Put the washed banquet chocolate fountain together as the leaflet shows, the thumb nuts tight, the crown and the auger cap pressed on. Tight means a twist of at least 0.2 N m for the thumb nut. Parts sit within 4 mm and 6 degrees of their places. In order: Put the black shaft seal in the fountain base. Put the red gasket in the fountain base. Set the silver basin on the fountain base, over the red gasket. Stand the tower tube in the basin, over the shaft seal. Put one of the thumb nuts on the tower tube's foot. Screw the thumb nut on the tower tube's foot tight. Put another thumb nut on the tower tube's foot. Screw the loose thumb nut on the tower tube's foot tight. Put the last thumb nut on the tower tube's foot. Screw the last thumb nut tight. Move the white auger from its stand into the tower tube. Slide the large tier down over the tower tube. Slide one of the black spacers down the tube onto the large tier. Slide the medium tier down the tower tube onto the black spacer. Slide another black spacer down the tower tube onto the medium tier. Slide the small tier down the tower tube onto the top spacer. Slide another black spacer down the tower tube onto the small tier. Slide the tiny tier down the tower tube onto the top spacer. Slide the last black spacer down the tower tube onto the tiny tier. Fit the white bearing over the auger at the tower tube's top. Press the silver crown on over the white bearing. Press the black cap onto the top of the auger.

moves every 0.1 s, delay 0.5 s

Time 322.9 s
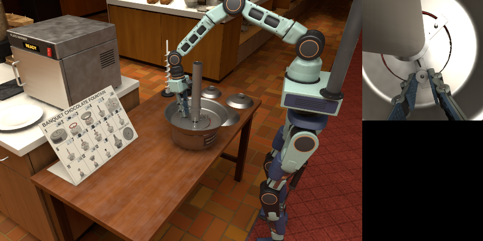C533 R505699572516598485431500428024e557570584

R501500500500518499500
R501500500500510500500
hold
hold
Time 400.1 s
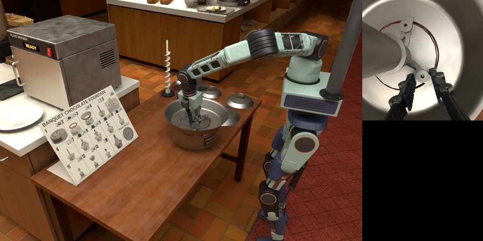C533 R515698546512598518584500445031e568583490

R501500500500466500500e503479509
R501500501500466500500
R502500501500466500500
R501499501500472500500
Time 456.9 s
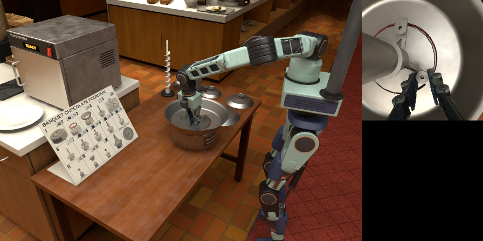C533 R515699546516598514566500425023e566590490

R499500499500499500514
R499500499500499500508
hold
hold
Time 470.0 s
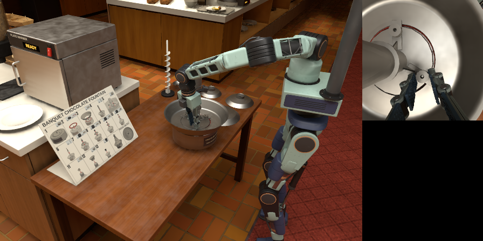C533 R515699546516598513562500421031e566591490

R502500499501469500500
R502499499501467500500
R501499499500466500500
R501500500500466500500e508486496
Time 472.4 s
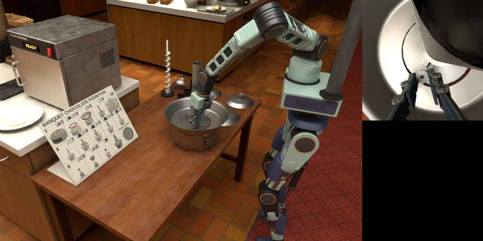C533 R517699545486598516579501562022e572566495

R499500500500517500500
R499500500501519500500
R499500500501519500500
R499501500500518501500
R499501500500518501500e501515491
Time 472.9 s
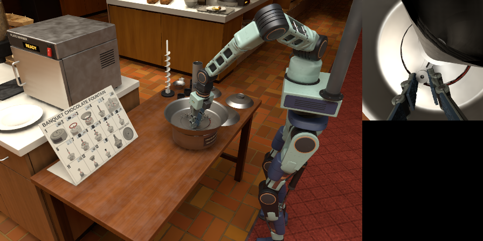C533 R516699545488598517584501554022e572569492

R499501500500518500500
R499501500500519500500
R499501500500519501500
R499501500500518501500
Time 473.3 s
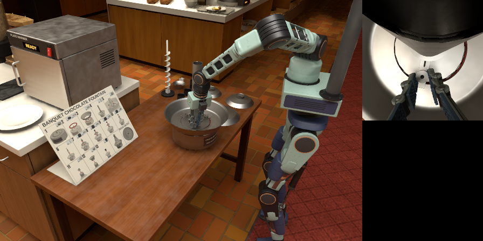C533 R516699545494598520596500529023e573575488

R499501500500518500500
R499501500500519500500e498512498
R499501500500519501500
R499500500500519501500
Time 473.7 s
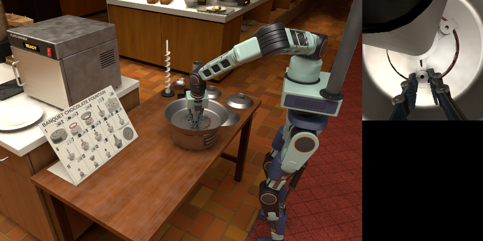C533 R515699545500598521600500501023e573581486

R499500500500519500500
R499501500500518500500
R500501500500513500500
R500500500500495500500
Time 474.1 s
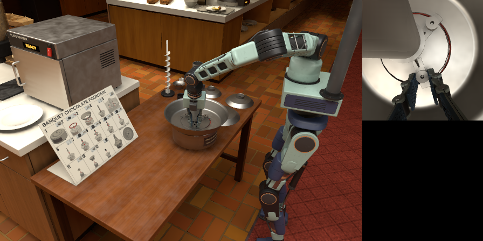C533 R515699545506598521596500473023e571585486

hold
hold
hold
hold
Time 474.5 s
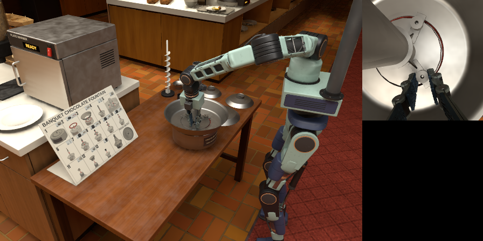C533 R515699546511598518586500449023e569588487

R500500500500499500515
R500500500500500500508
hold
hold
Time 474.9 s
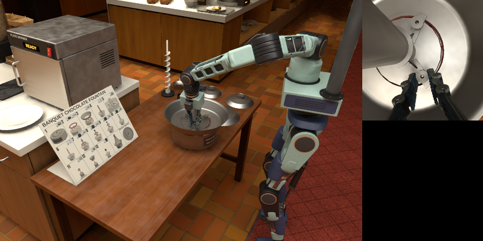C533 R515699545510598519589500455023e570587487

hold
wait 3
R500500500500498500500
R500500500500494500500
R501500500500491500500
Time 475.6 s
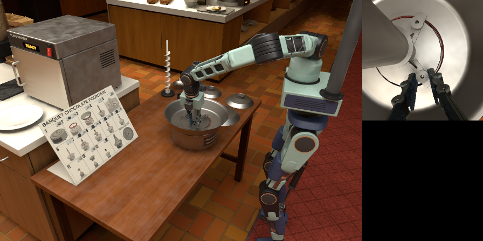C533 R515699545510598519589500454031e570587487

R501500500500487500500
R501500499500484500500e505495497
R500499499500483500500
R501499500500483500500
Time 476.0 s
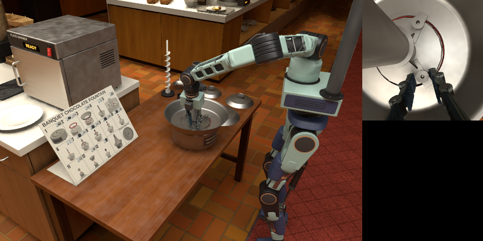C533 R515699545509598520591500458031e570586487

R501500500500483500500
R501501500500483500500
R500500500500484500500e503493500
R501500500500484500500
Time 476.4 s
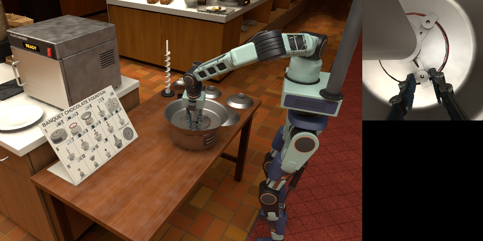C533 R515699545504598521598500479031e572584486

R501500500500483500500
R501500500500484500500
R501500500500487500500
R500499500500492500500
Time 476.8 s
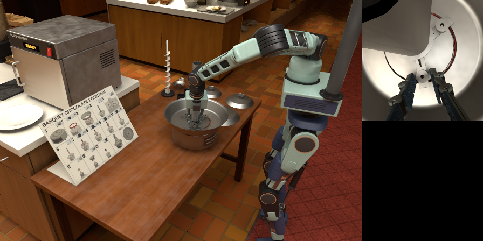C533 R515699545499598521600500505031e573579486

R500500500500496500500
hold
hold
R500500500500501500480
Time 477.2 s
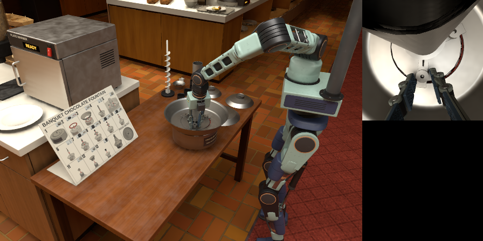C533 R516699544494598521596500528031e573574488

hold
hold
hold
hold
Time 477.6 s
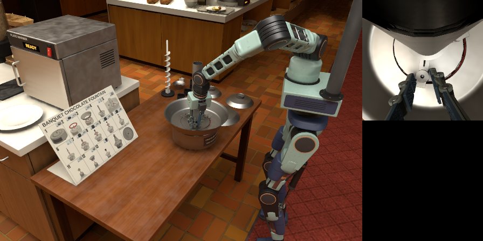C533 R516699544493598520595500532031e573574488

hold
R500500500500504500500
R499500500500508500500
R499500500500509500500
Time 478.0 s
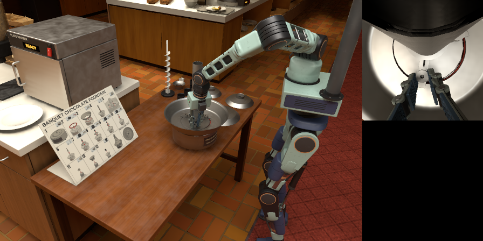C533 R516699544493598520595500531022e573574488

R499500500500509500500
R499500500500507500500
R500500500500505500500
R500500500500504500500
R500500500500504500500
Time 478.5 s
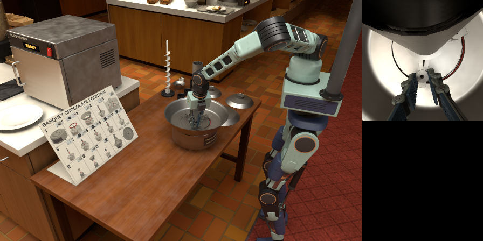C533 R516699545495598521597500524022e573576487

R500500500500504500500
R500500500500504500500
R500500500500504500500
R500500500500504500500
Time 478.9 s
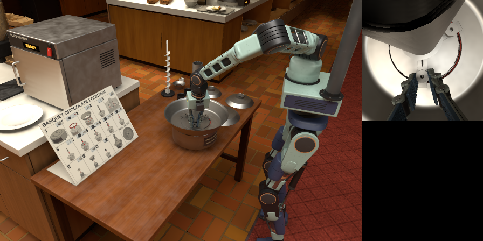C533 R516699545497598521599500516022e573577487

R500500500500504500500
R500500500500504500500e501505496
R500500500500504500500
R500500500500504500500
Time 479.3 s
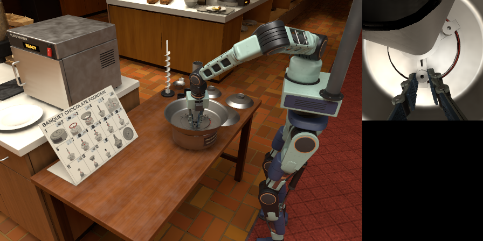C533 R516699545498598521599500511022e573578487

R500500500500504500500
R500500500500504500500
R500499500500504500500
R500499500500504500500
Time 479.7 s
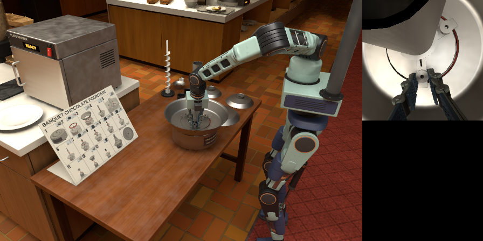C533 R516699545499598521600500507022e573579486

R500499500500504500500
R500499500500504500500
R500499500500504500500
R500499500500504500500
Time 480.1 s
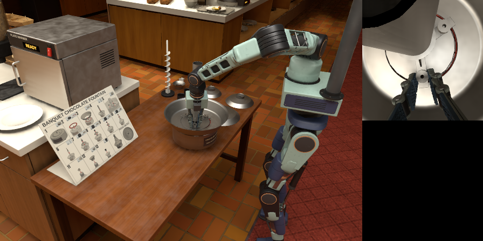C533 R515699545500598521600500502022e573580486

R500500500500504500500
R500500500500504500500
R500500500500504500500
R500500500500504500500
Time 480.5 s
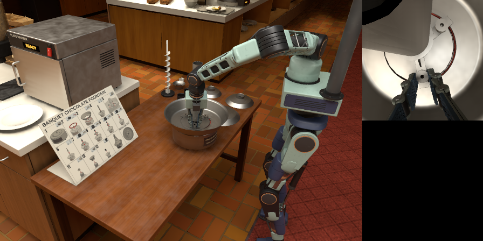C533 R515699545501598521600500497022e573581486

hold
hold
hold
hold
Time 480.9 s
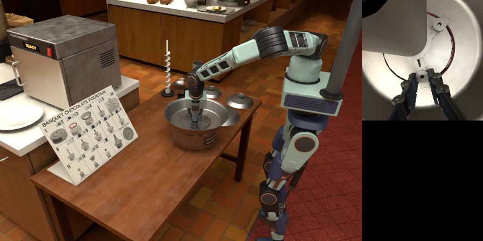C533 R515699545502598521600500493022e572582486

hold
hold
hold
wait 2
R500500500500505500500
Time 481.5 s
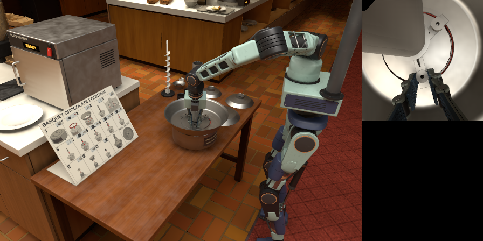C533 R515699545502598521600500490022e572582486

R500500500500508500500
R500500500500510500500
R500500500500510500500
hold
R500500500500503501500
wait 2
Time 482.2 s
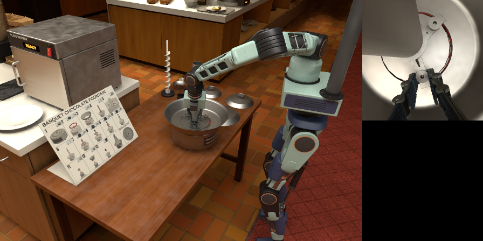C533 R515699545504598521598499482022e572583486

hold
hold
hold
hold
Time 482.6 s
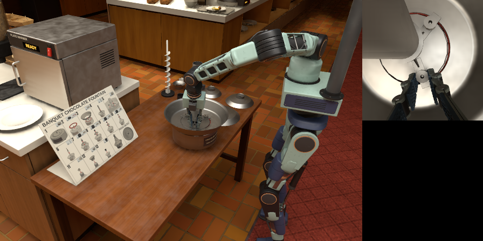C533 R515699545505598521597500477023e571584486

hold
R500500500500503500500
R500500500500506500500
R500500500500508500500
R500500500500508500500
hold
R500500500500502500500
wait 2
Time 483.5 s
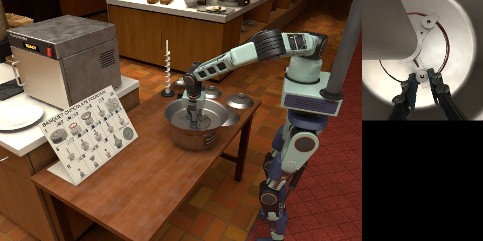C533 R515699545506598520596500472023e571584486

hold
R500500500500504500500e501505498
R500500501500506500500
R500500501500506500500
R500500500500506500500
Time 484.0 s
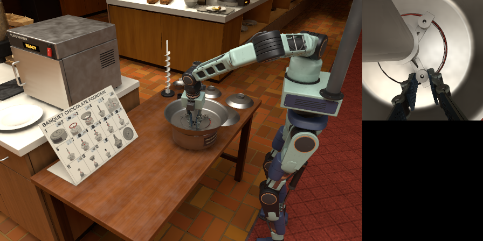C533 R515699545507598520594500467023e571585486

R500500500
hold
hold
hold
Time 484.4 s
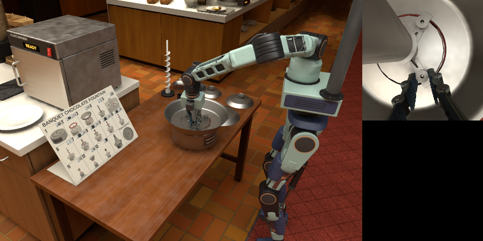C533 R515699545509598519592500462024e570586486

R500500500500501500500
hold
hold
hold
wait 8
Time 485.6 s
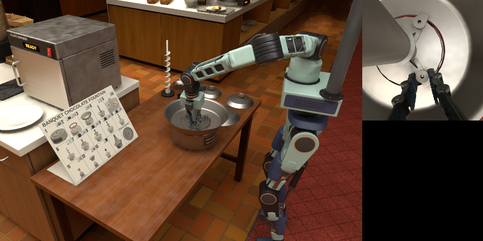C533 R515699545509598519591500458024e570587486

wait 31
R500500500500500500514
R500500500500500500509
hold
hold
hold
hold
R500498499
R500495498
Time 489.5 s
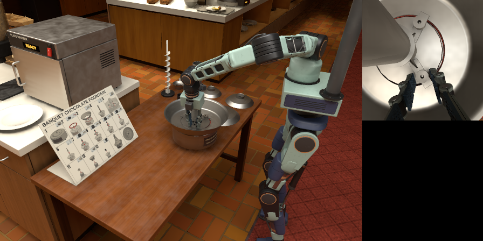C533 R515699545509598519591500458033e570587486

R499492497
R498490496
R497486493
R497482490
R498478487
R497476486
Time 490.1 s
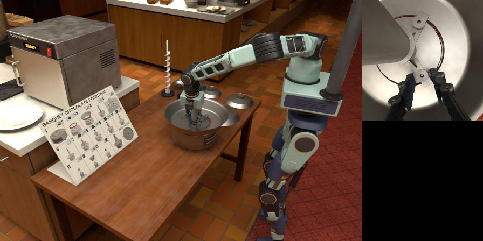C533 R515698545509598519591500458033e571586486

R498473487502499500500e513491492
R500469486503498499512
R504466488504496499500
R507463492505494499500
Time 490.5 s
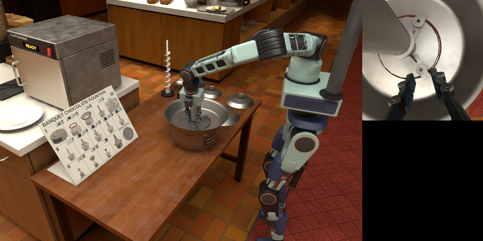C533 R514691541509598519591500458033e574581485

R511460496507492498500e525487487
R514458497508490497500
R515458498509490497500
R515457499509490498500
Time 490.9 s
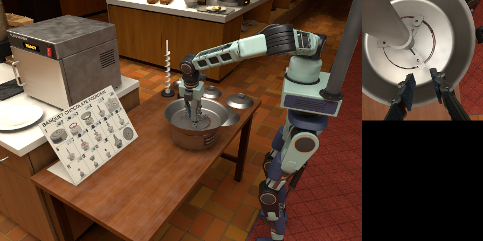C533 R513678535509597522592501460038e581576481

R513457502510490498500e530491491
R511458505510490498505
R510461510510490498500
R508461516511490498500
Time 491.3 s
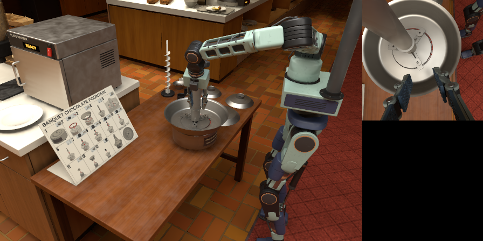C533 R518661533507594533596502473045e593569476

R505463521511490499500
R502466525511490500500e517497496
R501466529511489501500
R501466530511489501500
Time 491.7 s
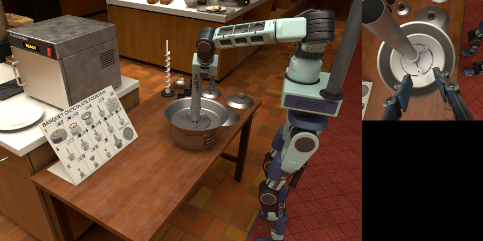C533 R524642534503588547599503488049e606563473

R501468531511490501500
R500471532511491501500
R497477533511491501500
R495483534509492502500
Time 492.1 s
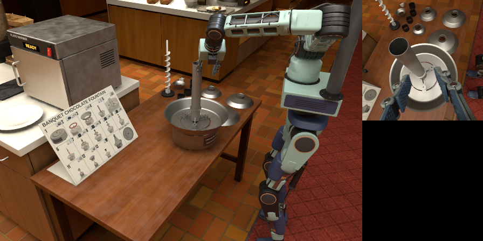C533 R526626543495580560600503505050e614560472

R492490538508493502500
R490497540507494502500
R487503541506495502500
R486506542505495503500
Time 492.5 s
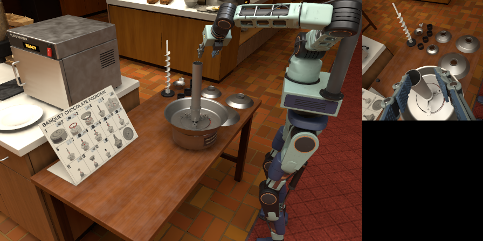C533 R526612557483570570598502521050e619557472

R486508543505496503500
R487508543505496503500
R487509542504495502500
R487509543504495503500
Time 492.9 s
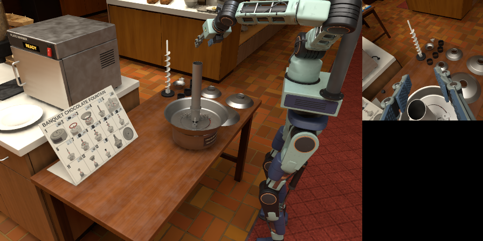C533 R523609574475561575595502531050e613555475

R487508543504495503500
R487509542505495503500
R487509542504496503500
R487509542504496502500
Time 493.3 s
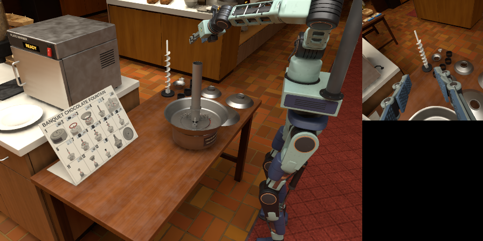C533 R517612592468555577593502537050e601553482

R486509542504495503500
R485509542504495503500
R486508542504495503500
R486508543504495502500
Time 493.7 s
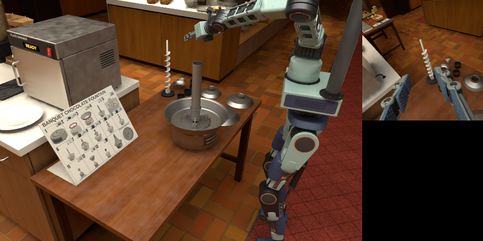C533 R511616611461548578590503544050e587550493

R486508543504495502500
R486509543504495503500
R487512540503496503500
R487515536502497502500
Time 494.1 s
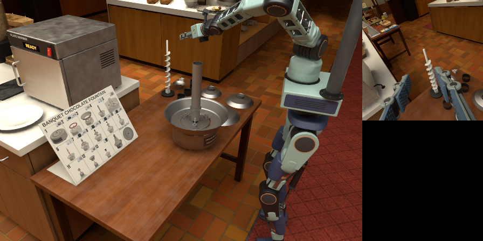C533 R506620630454542579587503549050e573550509

R487518531502498501500
R487520527501498501500e480524525
R487523523
R487525519
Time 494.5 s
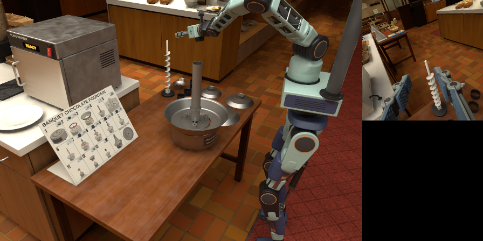C533 R500623648448535578583502555050e562553527

R489524515
R491520512500500500500
R494514509
R495511506
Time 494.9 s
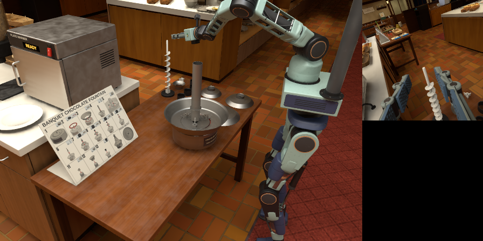C533 R494631661445532577581501558050e553563538

R498506503
R499502501
hold
hold
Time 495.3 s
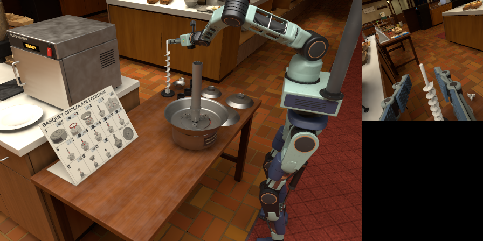C533 R490640668444532577581501558050e549572544

R498501502500500500480
R496501504
R495503507
R493504509
